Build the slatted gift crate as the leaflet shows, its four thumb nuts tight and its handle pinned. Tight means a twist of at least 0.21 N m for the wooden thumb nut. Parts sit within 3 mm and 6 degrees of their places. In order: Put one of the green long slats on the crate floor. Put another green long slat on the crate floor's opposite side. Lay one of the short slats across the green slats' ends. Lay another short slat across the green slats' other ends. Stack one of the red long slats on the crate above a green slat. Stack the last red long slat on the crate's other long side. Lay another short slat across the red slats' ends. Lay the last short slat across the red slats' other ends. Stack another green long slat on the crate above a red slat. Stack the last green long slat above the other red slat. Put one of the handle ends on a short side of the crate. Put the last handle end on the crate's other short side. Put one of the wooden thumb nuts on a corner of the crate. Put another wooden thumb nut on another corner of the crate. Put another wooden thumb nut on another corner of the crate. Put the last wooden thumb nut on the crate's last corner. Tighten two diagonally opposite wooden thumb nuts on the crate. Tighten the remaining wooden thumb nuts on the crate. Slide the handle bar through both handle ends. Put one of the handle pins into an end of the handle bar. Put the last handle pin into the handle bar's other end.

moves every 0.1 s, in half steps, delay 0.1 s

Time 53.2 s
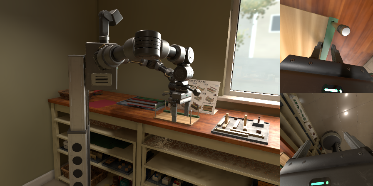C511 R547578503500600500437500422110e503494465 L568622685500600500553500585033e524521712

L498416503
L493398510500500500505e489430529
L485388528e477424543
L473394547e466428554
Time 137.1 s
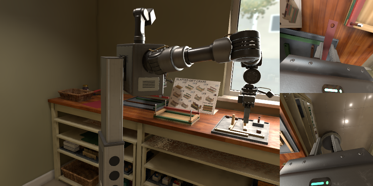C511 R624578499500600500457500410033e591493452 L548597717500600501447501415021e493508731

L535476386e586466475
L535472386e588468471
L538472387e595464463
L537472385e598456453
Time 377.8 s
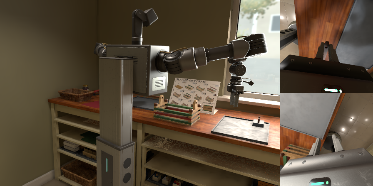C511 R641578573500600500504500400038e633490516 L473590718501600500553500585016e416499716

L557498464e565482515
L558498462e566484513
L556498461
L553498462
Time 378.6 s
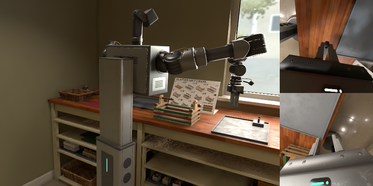C511 R641578573500600500504500400038e633490516 L495590704501600500553500585016e440494720

L556498465
L559500464e574490495
L557500464
L558500462
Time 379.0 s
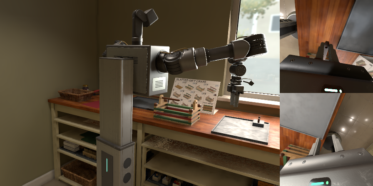C511 R641578573500600500504500400038e633490516 L506590698501600500553500585016e454493720

L558500462
L559500460
L557498464
L555496463
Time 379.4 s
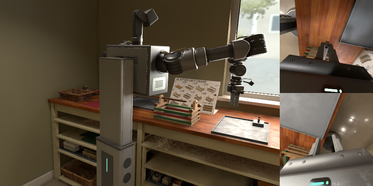C511 R642578573500600500504500400038e633490516 L516590691501600500553500585016e468493718

L549496467
L543498471
L533500479e537496485
L523500486
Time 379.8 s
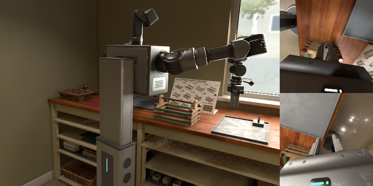C511 R642578573500600500504500400038e633490516 L527589684501600500553500585016e480493715

L512500492
L507500494
hold
hold
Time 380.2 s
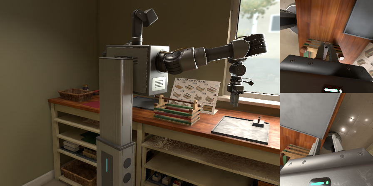C511 R641578573500600500504500400038e633490516 L528589683501600500553500585016e483492713

hold
hold
hold
L500500500
L494500504
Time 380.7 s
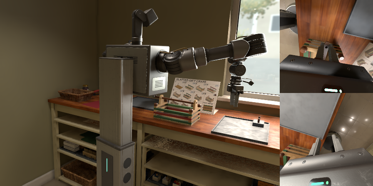C511 R641578573500600500504500400038e633490516 L529589683501600500553500585016e483492713

L488500508
L482500512
hold
hold
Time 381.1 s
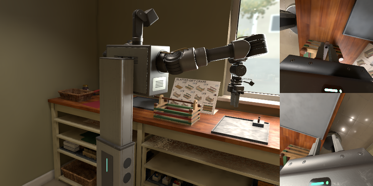C511 R642578573500600500504500400038e633490516 L527590684501600499553500585016e481492714

hold
hold
hold
L503498497498498499500
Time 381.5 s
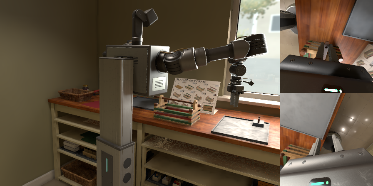C511 R642578573500600500504500400038e633490516 L526590684501600500553500585016e480492714

L505498493499496497500
L508498491499498497500
L511500490500502500500
L514498493
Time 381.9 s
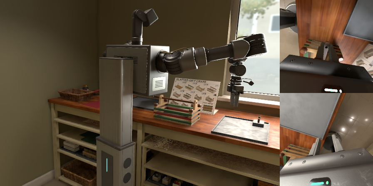C511 R641578573500600500504500400038e633490516 L527589683502600499552500585016e481493714

L511500494
L506500496
hold
hold
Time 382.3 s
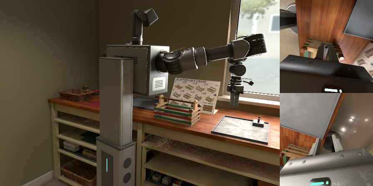C511 R641578573500600500504500400038e633490516 L528590683501600499553500585016e483493713

hold
hold
hold
L497498501
L491498505
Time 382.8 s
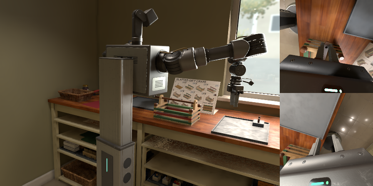C511 R641578573500600500504500400038e633490516 L529590683501600499553500585016e483493713

L483500508
L482500507
L486500507
hold
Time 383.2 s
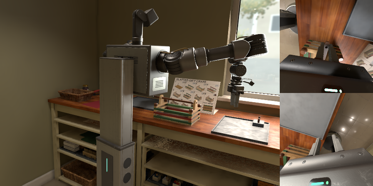C511 R642578573500600500504500400038e633490516 L527589684502600499553500585016e480493715

hold
hold
L504500495502498501500
L508500492501498503500
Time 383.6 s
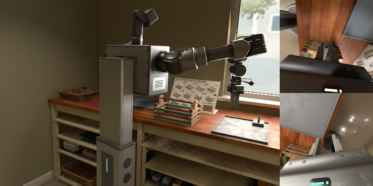C511 R642578573500600500504500400038e633490516 L526590684501600499553500585016e479493715

L510500491
L511500494
L511500494499502497500
L509500495
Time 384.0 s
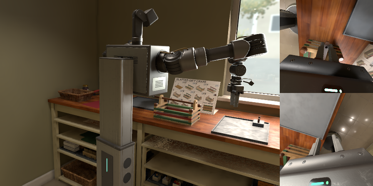C511 R642578573500600500504500400038e633490516 L527589683500600500552500585016e482493714

L506500496
L503500499500500500500
hold
hold
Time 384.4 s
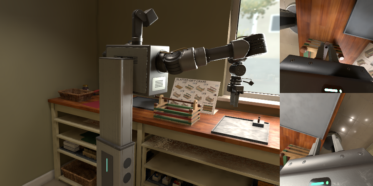C511 R641578573500600500504500400038e633490516 L528590683501600499553500585016e483493713

hold
L509500493
L518500488
L529500482
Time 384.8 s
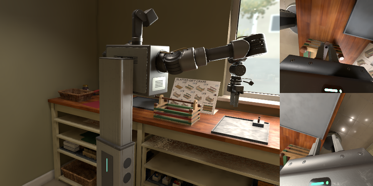C511 R641578573500600500504500400038e633490516 L529590683501600500553500585016e483493713

L538500477e536496483
L536500476
L533500479
L524500484
